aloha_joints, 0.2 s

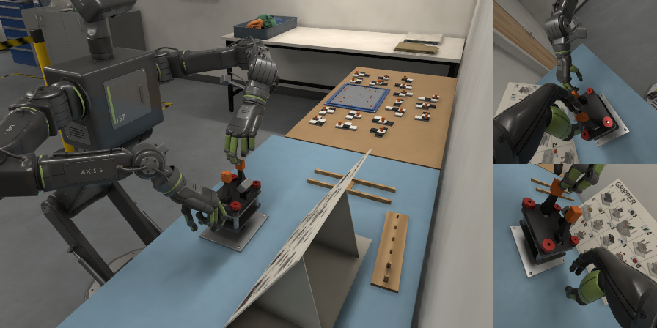R joints 89 60 -96 112 74 -49 21, 489 -193 104, 0 0 -100, 81 59 0, 30, tips 15 24 124, 23 69 125, 6 69 125, -10 40 66, -22 39 59. L joints 100 23 -91 82 118 -62 -34, 491 -21 212, 0 1 -100, -1 100 1, 27, tips 15 -25 124, 24 -68 125, 6 -68 125, -10 -40 66, -21 -39 60. Torso joints 376. Base. Camera 930 -748 673, -43 75 -50, 87 49 -2
[1.743, 0.401, -1.589, 1.432, 2.061, -1.090, -0.597, 0.28, 0.015, -0.025, 0.124, 0.024, -0.068, 0.125, 0.006, -0.068, 0.125, -0.010, -0.040, 0.066, -0.021, -0.039, 0.060, 1.557, 1.043, -1.667, 1.951, 1.299, -0.857, 0.373, 0.31, 0.015, 0.024, 0.124, 0.023, 0.069, 0.125, 0.006, 0.069, 0.125, -0.010, 0.040, 0.066, -0.022, 0.039, 0.059, 0.376, 0.000, 0.000, 0.000]

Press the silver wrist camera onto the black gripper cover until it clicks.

[1.716, 0.408, -1.596, 1.445, 2.038, -1.067, -0.601, 0.28, 0.015, -0.025, 0.124, 0.024, -0.068, 0.125, 0.006, -0.068, 0.125, -0.010, -0.040, 0.066, -0.021, -0.039, 0.060, 1.558, 1.043, -1.667, 1.952, 1.299, -0.857, 0.373, 0.32, 0.015, 0.024, 0.124, 0.023, 0.069, 0.125, 0.007, 0.070, 0.125, -0.010, 0.040, 0.066, -0.021, 0.039, 0.059, 0.376, 0.000, 0.000, 0.000]
